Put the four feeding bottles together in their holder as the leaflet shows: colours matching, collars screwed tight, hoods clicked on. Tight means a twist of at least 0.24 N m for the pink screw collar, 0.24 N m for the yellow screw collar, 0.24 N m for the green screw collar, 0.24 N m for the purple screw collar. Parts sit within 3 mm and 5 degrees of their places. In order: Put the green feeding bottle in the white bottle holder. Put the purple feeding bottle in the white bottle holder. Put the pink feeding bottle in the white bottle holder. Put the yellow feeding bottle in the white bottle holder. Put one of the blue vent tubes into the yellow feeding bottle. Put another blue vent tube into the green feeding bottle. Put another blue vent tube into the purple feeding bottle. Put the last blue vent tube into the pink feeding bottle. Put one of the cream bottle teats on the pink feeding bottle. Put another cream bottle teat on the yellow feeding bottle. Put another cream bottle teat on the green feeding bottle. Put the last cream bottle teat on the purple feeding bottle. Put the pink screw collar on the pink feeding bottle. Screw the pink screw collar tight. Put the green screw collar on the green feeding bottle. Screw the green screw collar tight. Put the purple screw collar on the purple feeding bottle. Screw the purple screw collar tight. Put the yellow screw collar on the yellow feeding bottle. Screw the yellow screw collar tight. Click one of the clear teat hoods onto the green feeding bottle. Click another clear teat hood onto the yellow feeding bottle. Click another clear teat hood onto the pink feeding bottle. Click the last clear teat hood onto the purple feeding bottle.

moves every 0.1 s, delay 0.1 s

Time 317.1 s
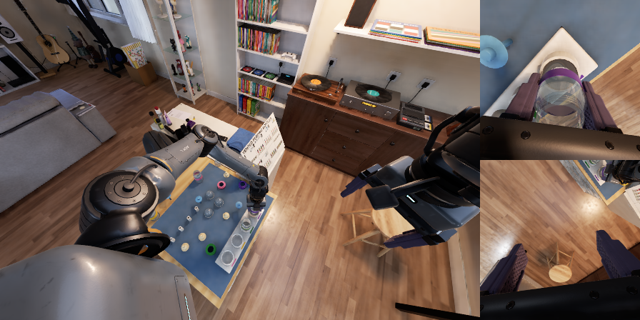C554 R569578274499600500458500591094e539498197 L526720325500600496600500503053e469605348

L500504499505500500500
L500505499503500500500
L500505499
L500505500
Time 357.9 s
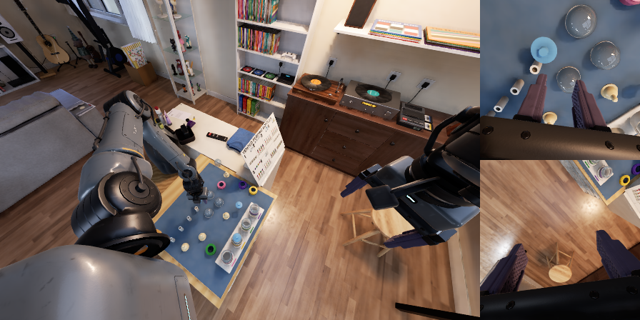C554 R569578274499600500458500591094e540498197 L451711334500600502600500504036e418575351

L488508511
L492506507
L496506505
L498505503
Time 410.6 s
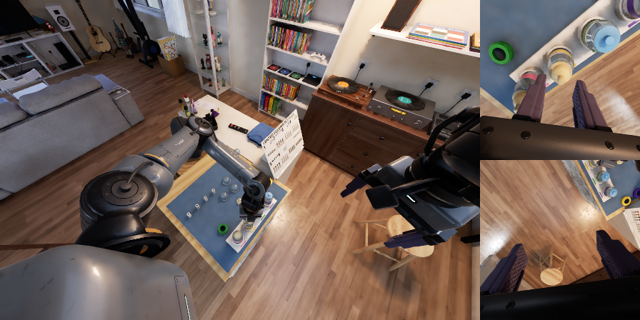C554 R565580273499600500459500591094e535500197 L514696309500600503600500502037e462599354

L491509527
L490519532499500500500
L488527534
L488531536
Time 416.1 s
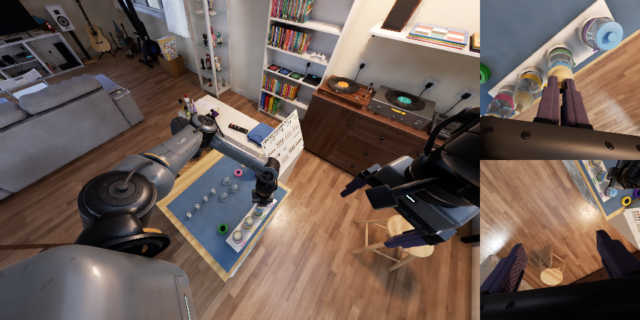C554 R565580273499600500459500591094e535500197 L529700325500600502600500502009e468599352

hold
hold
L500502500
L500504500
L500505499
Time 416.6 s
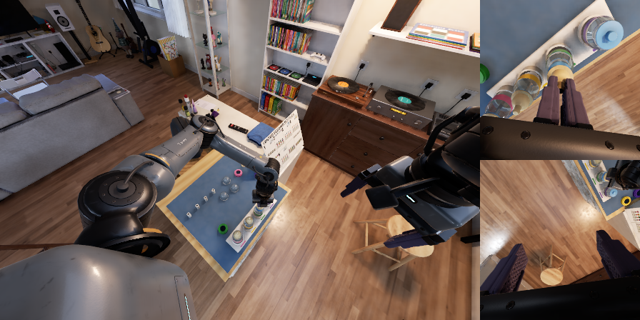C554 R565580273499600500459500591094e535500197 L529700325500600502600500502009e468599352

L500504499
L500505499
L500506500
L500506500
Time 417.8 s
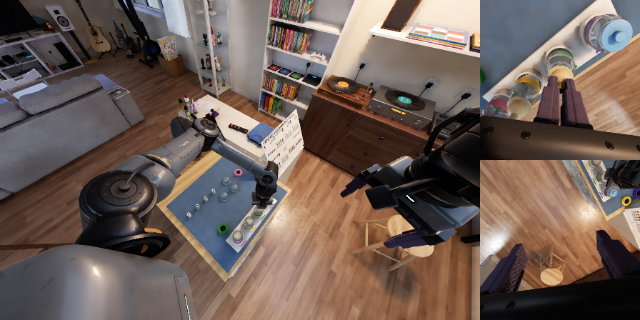C554 R565580273499600500459500591094e535500197 L529705324500600502600500502009e469601351

hold
hold
L500500500500500500520
hold
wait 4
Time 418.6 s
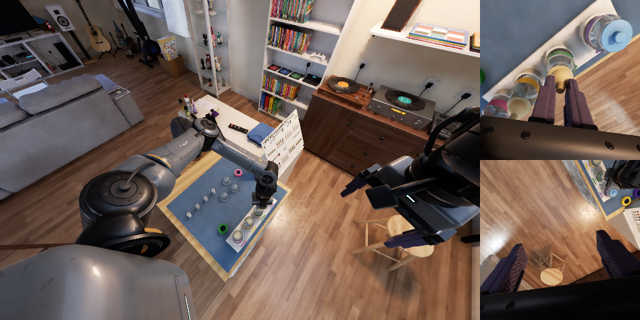C554 R565580273499600500459500591094e535500197 L529705324500600502600500502029e469601351

hold
hold
L500498500
L501492500
L501486500
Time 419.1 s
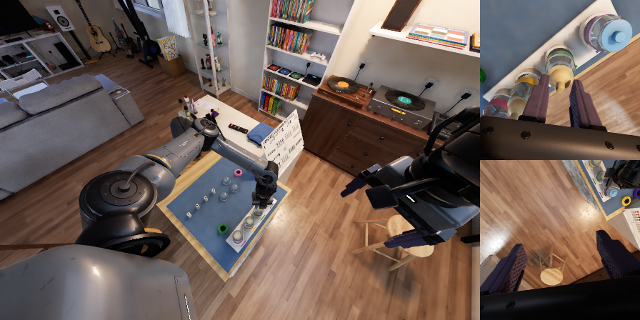C554 R565580273499600500459500591094e535500197 L529704324500600502600500502029e469601351

L500483499
L499482500500500501500
L500484501
L501488501
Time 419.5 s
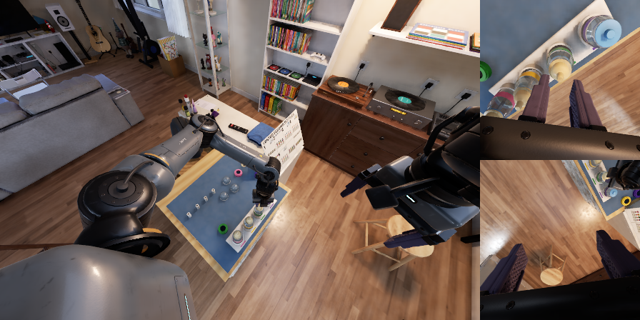C554 R565580273499600500459500591094e535500197 L529697324500600502600500502029e468598352

L500491500
L501492500
hold
hold
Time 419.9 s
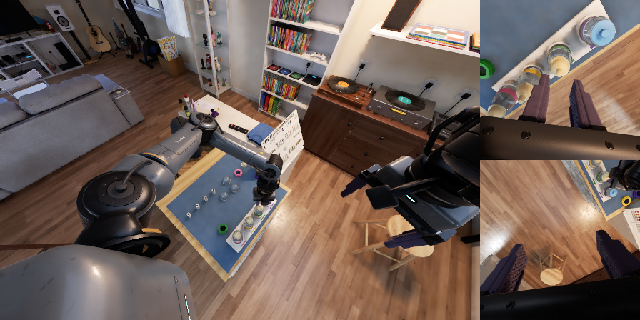C554 R565580273499600500459500591094e535500197 L529693324500600502600500502029e468597353

hold
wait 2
B503505495
B511517485
B520529473
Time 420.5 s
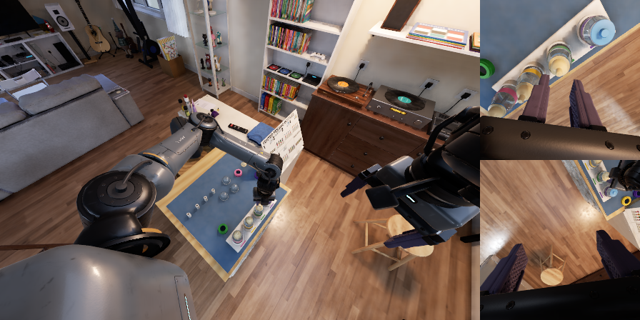C554 R565580273499600499459500591094e535500197 L530693324500600502600500502029e469597354

B525537466
B526539464
L499500500 B523534469
B515522479
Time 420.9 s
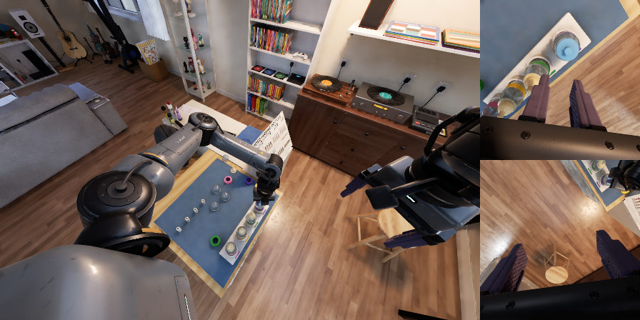C554 R565581274499600500460500592094e535501198 L530694325500600502600500501029e469598355

B505508492
L499501497
hold
hold
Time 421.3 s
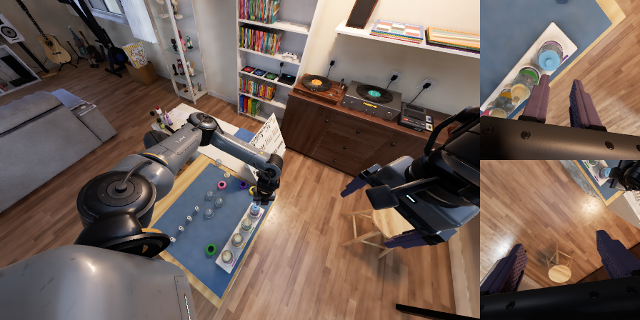C554 R568578273499600499457500590094e539498197 L532691324499600502600500504029e470595352

hold
L500499500500500500508
L500491500
L500481500
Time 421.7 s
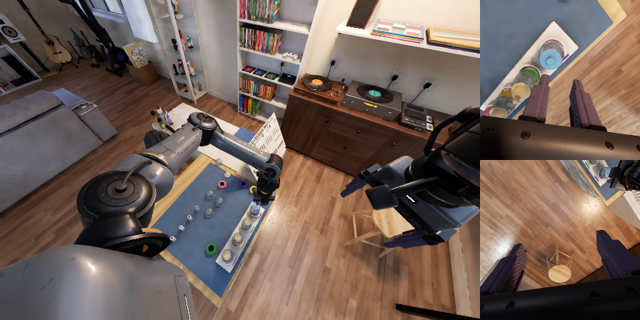C554 R569578274499600500458500591094e540498197 L532690324499600502600500503029e470595352

L500472500e499482506
L500465499e503472507
L500457500e504464507
L500452501e501460507
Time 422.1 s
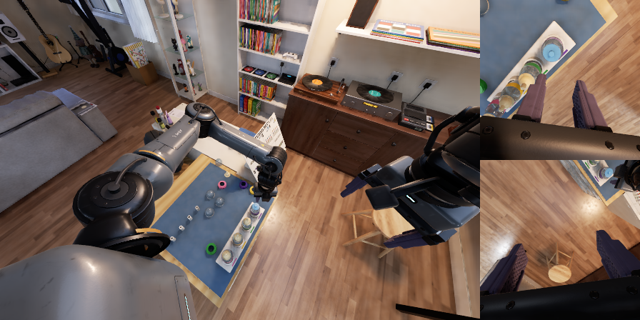C554 R569578274499600500458500591094e540498197 L532677324500600502600500503037e470587355

L499449502e501457505
Re499500500 L497447503e497456503
L494449509501501501500e490457503
L489454515501502501500e484462501
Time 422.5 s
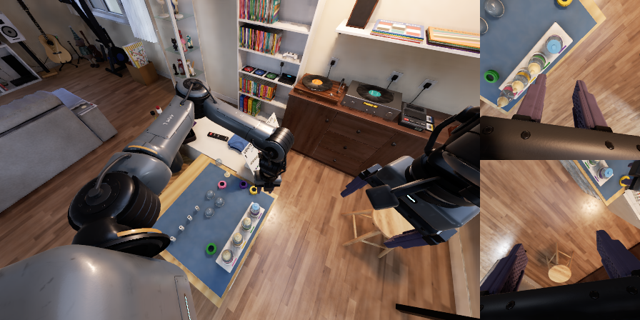C554 R569578274499600500458500591094e539498197 L531651326500600503600500503037e468563357

L485464522501503500500e475469501
L481476527501503500500e470478501
L476489533501502501500e466488501
L472499539502503501500e463499501
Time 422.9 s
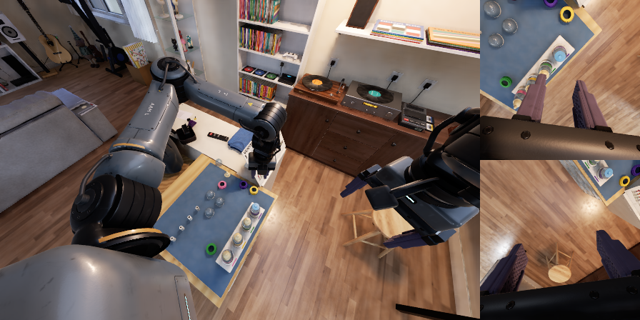C554 R569578274499600500458500591094e540498197 L524640335500600504600500499037e459555358

L470508541502503500500
L471516540502503500500
L473523538503503500500
L475528536503503500500
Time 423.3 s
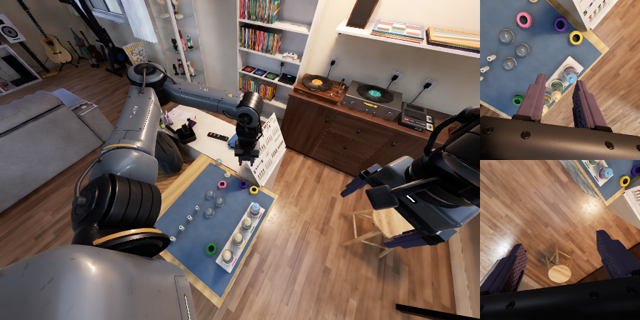C554 R569578274499600500458500591094e539498197 L511645353500600507600500495037e442558358

L476532534503503500500
L478534533503503500500
L479537530503504499500
L479539528503504499500
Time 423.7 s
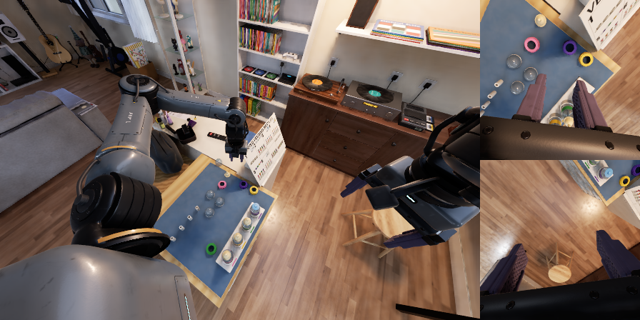C554 R569578274499600500458500591094e539498197 L500659368501599511599501490037e432565356

L479542527502503499500
L482543526502503499500e497510498
Re499501500 L483544524503503499500e502511500
L485545521503503499500e508511500
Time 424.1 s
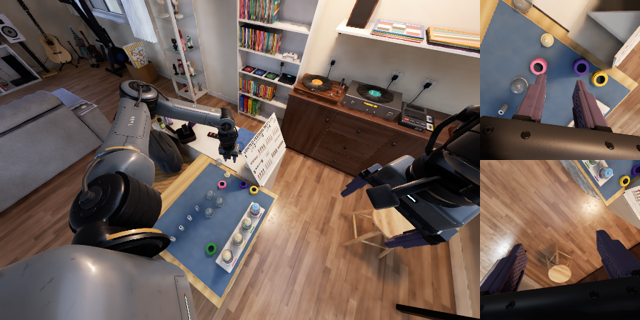C554 R569578274499600500458500591094e539498197 L491678380502599514599500485037e428569356

L488545518502503499500e513512502
L490546515502503499500e517512503
L493545512502502499500e519515502
L495542510502502499500e519519501
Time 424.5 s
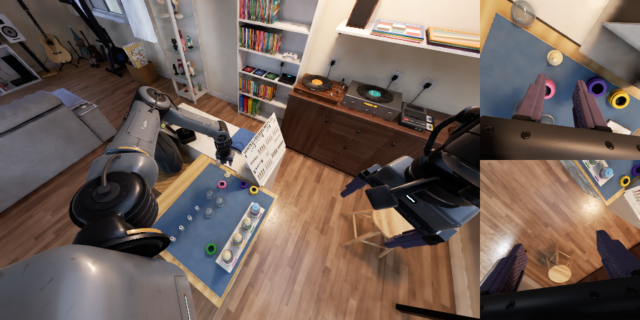C554 R569578274499600499458500591094e539498197 L485698387503599516598501480037e434575357

L496541506502502499500e520520500
L498538504
L500530503
L500522501500501500500
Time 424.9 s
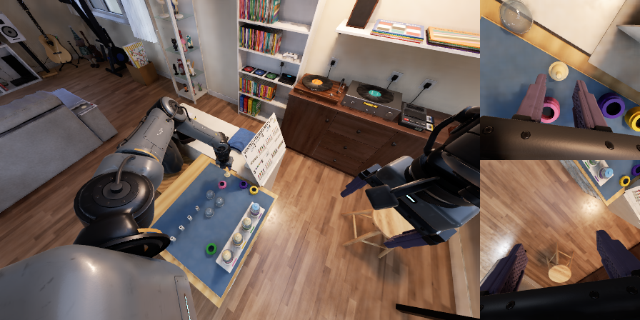C554 R569578274499600499458500591094e539498197 L483717391504598518598500478037e445586357

L499516500
L499512500
L500506500
hold
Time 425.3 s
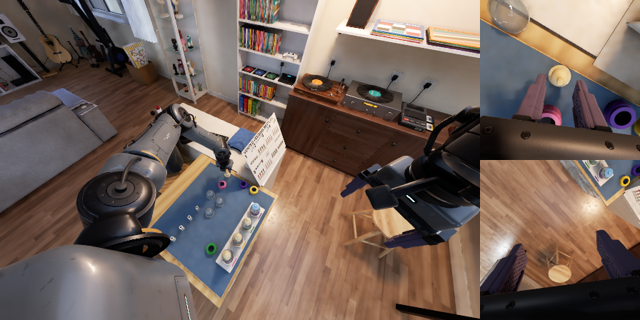C554 R569578274499600499458500591094e539498197 L483722391504598518597500477037e448589356

L500500500
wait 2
L500502500
L501505500
L501506500
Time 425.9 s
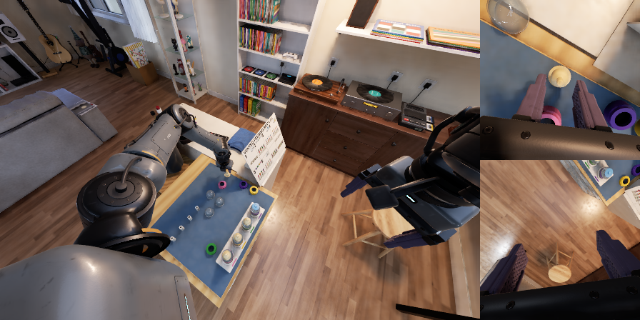C554 R569578274499600500458500591094e539498197 L483723391504598518597500477037e448590356

L501506501
L500505501
L500505500
L500506500
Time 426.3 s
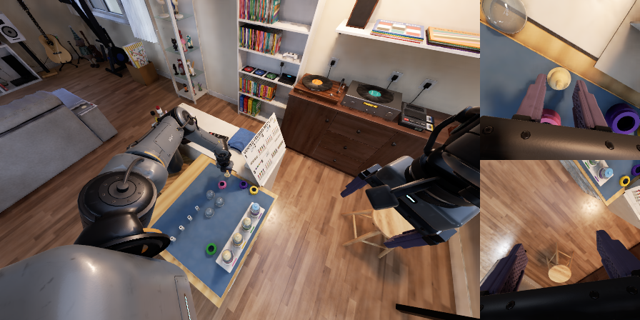C554 R569578274499600500458500591094e539498197 L483725391504598518597500477037e450592355

L500506500
L499506500
L499505501
L500505500
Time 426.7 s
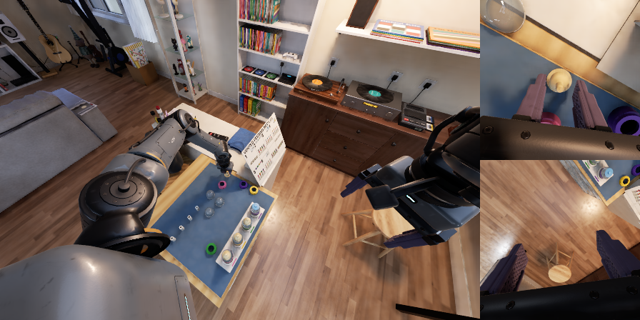C554 R569578274499600500458500591094e539498197 L483728391504598518597500477037e452594355

L501503500
L500501500
hold
hold
hold
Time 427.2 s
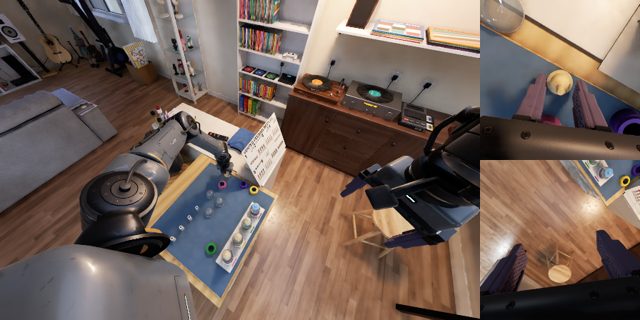C554 R569578274499600500458500591094e539498197 L483729391504598518597500477037e452595354

hold
L500500500500500499469
hold
hold
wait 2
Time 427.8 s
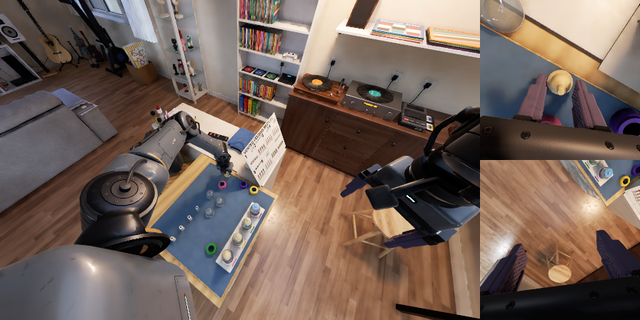C554 R569578274499600500458500591094e539498197 L483729391505598518597499477029e452595354

hold
hold
hold
L500497500500500500496
L500489500
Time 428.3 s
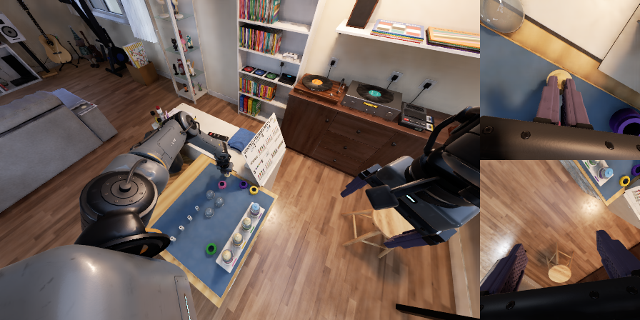C554 R569578274499600500458500591094e539498197 L483729391505598518597499477010e452595354

L500480501
L500470502
L500463500
L500457499
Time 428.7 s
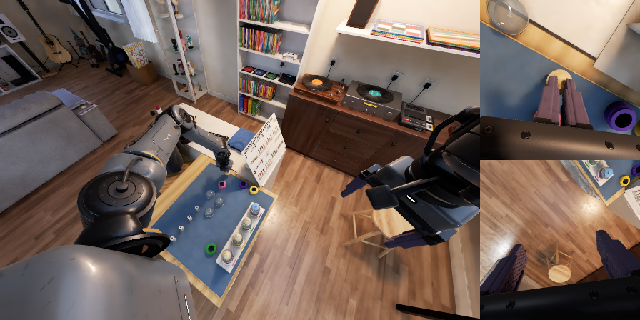C554 R569578274499600500458500591094e539498197 L483719391505598519597499477009e444586357

L502457495
L507461490
L513467482
L520472472
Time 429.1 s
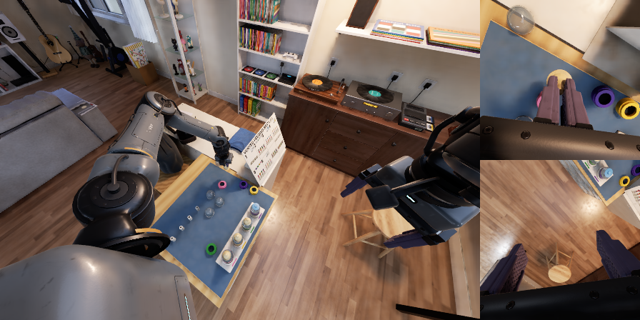C554 R569578274499600500458500591094e539498197 L484702389505598519597499477009e435578356

L524477463
L528483458e511495503
L529489457
L530493457
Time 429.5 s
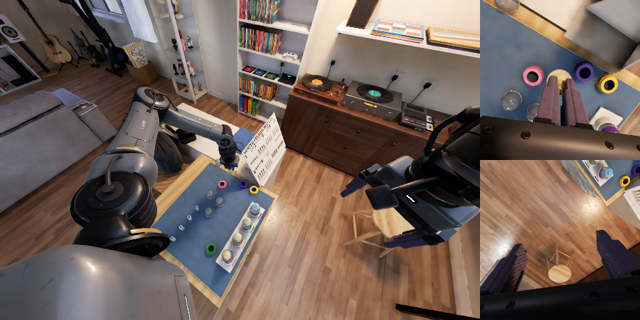C554 R568578274499600500458500591094e539498197 L495692374505598519597499477009e434575357

L529498457
L529501457
L530503457
L529505456
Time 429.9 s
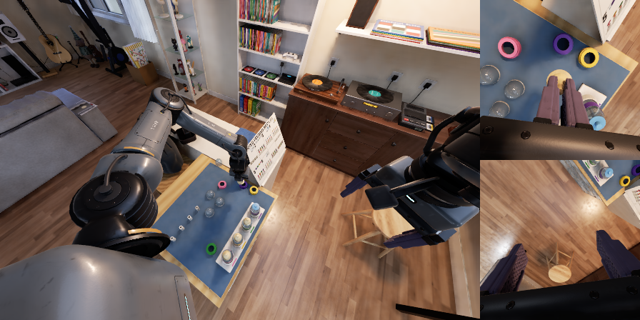C554 R569578274499600499458500591094e539498197 L508690355505598519597499477009e446577358

L527506458e544508496
L525508462e543510493
L522508468e536511492
L516509474
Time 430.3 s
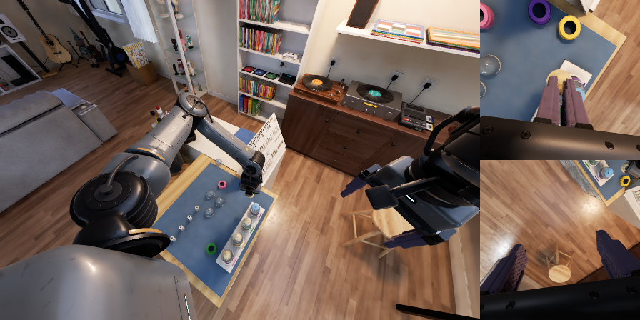C554 R569578274499600499458500591094e539498197 L522693335505598518597499477009e469583356

L512507481
L509506486
L506505491
L503504495
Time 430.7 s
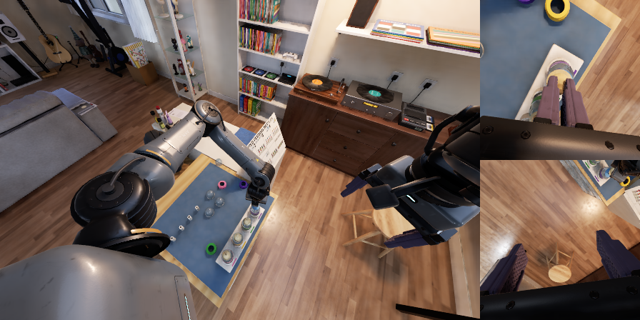C554 R569578274499600499458500591094e539498197 L526696327505598518597500477009e475585354

L501503498
L501502499
hold
hold
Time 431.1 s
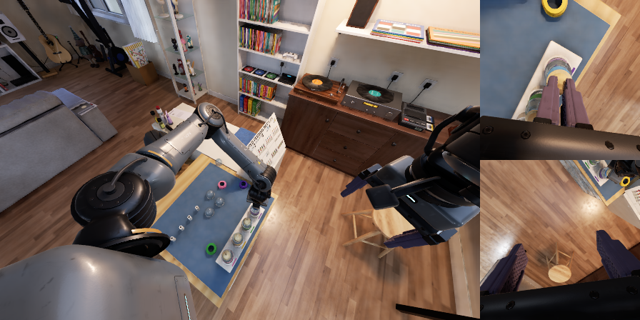C554 R569578274499600500458500591094e539498197 L527697326505598518597499477009e476586353

hold
L500501500
L499503500
L499505500
L499506501
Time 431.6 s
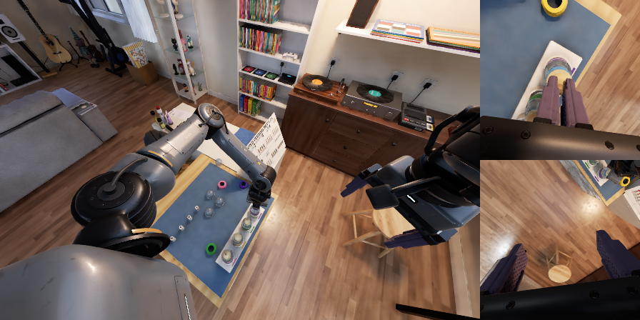C554 R569578274499600500458500591094e539498197 L527698326505598518597499477009e476587353

L500506500
L500505500
L500505500
L500506500
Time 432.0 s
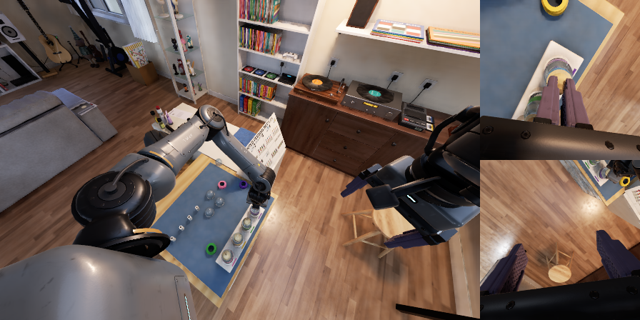C554 R569578274499600500458500591094e539498197 L527701326505598518597499477009e477588352

L500506500
L500506500
L500505500
L500500500
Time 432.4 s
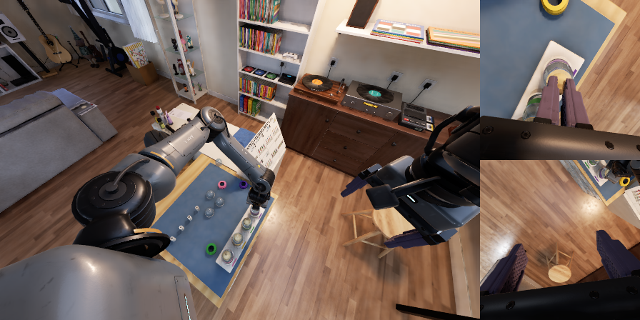C554 R569578274499600500458500591094e539498197 L527703326504598518597500477009e477589352

hold
hold
hold
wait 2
L499500499500500500540
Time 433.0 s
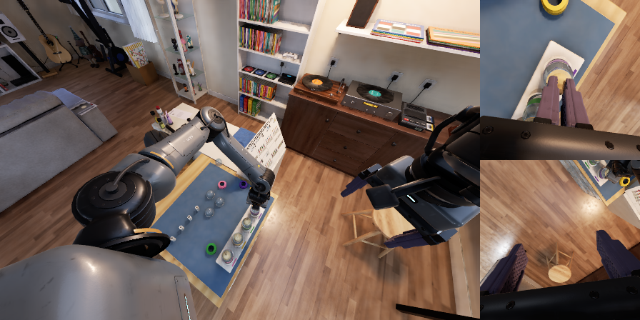C554 R569578274499600500458500591094e539498197 L527703326505598518597499477009e477589352

L499500499500500501540
L500500500500500501540
L501500500500500500540
L500500500500500500540
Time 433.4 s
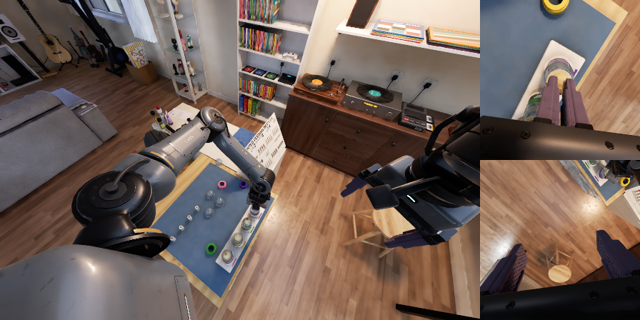C554 R569578274499600500458500591094e539498197 L527703326504598518597500477016e478589352

L500500500500500500540
L500500500500500500538
hold
hold
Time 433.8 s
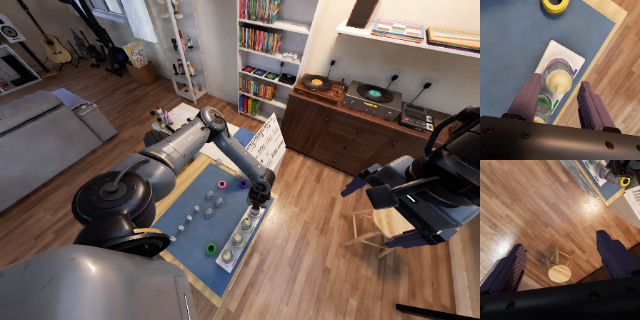C554 R569578274499600500458500591094e539498197 L527703326504598518597500477058e478589352

hold
hold
hold
L500497500
L500489501
